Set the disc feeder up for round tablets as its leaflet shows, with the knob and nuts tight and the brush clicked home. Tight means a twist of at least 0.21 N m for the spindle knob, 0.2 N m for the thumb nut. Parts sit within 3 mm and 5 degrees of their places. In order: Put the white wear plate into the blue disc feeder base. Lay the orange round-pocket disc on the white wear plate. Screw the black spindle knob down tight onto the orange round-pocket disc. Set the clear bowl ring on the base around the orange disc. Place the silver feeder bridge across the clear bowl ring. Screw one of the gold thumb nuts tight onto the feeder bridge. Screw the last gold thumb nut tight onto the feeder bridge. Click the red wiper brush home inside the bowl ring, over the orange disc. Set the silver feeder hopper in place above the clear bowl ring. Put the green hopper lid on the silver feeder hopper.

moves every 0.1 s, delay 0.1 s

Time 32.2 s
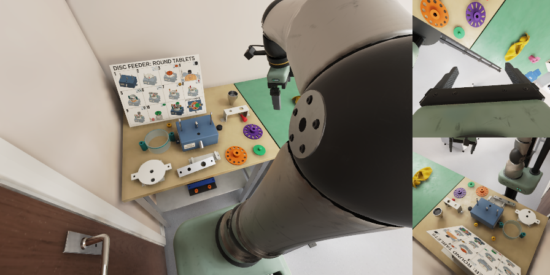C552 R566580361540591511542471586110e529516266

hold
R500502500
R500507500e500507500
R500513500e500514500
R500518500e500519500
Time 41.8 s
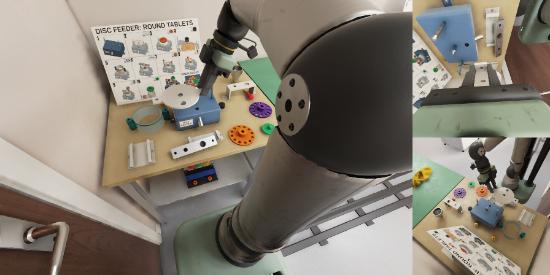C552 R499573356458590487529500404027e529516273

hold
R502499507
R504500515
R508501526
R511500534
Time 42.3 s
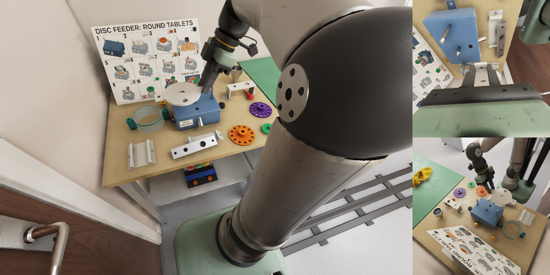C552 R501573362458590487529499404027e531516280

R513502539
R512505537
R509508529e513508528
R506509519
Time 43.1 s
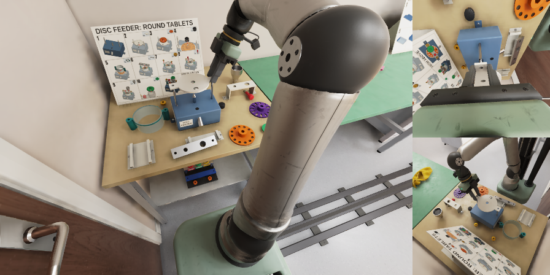C552 R507579380458590487529500404027e538520298

hold
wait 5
R500500500
R500502500
R500503500
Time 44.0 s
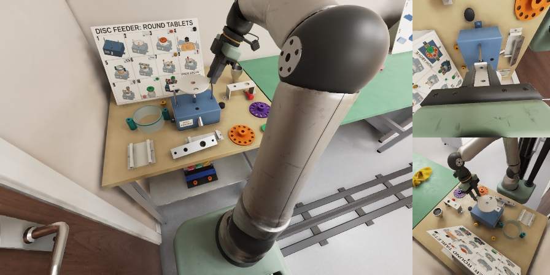C552 R507579380458590487529500404027e538520298

R500505500
R500506500
R500505500
hold
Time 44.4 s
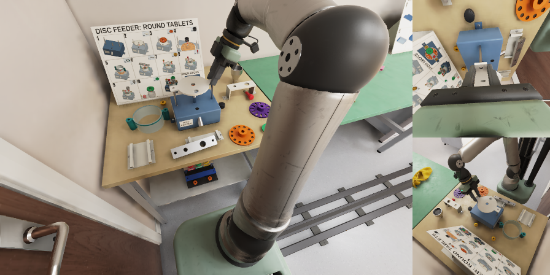C552 R507581380458590487529499404027e538521298

hold
hold
R499501499
R499502498
R500502500
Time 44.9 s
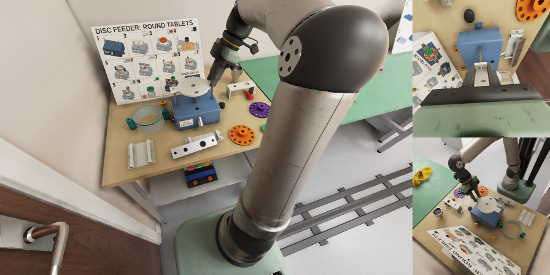C552 R507582380458590487529500404027e537520298

R501502503
R499502502
R498501500
R499501499
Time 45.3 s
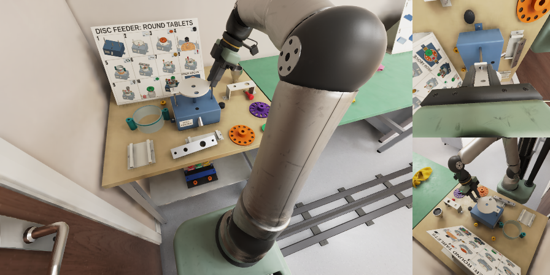C552 R507583381458590487529499404027e538521298

R502502498
R501502497
R499503498
R498503499
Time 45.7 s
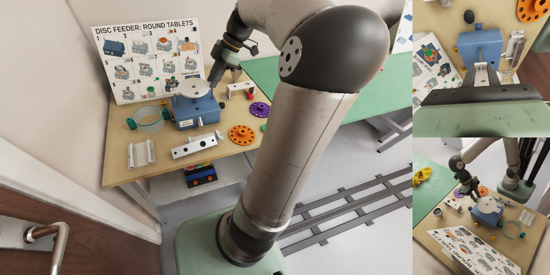C552 R507583380458590487529500404027e538520298

R499503500
hold
R500501500
hold
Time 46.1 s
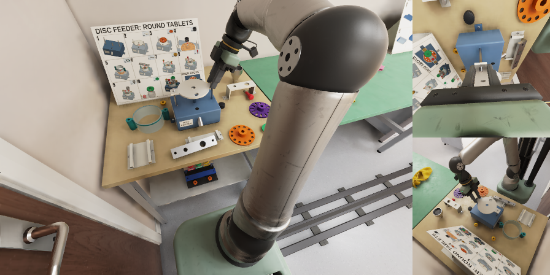C552 R507584380458590487529500404027e538521298

hold
hold
R499505500
R499511500
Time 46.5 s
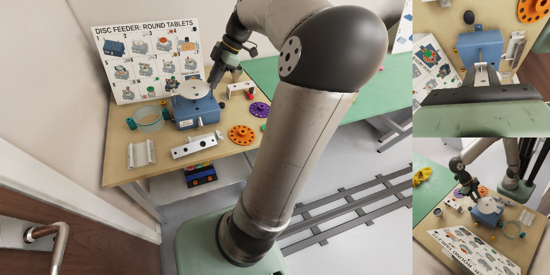C552 R507585380458590487529500404027e538521298

R500516500
R500519499
R500520500
R499519500
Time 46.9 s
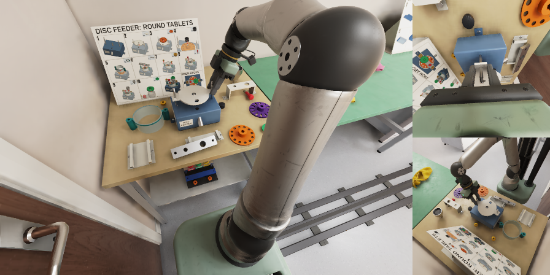C552 R507593380458590487529500404027e538521300

R499516500
R500512500
R500508500
R500505500
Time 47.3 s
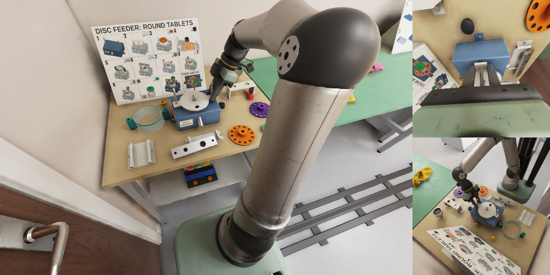C552 R507599380458590487529500404027e539522301

hold
R499501500500500500515
hold
hold
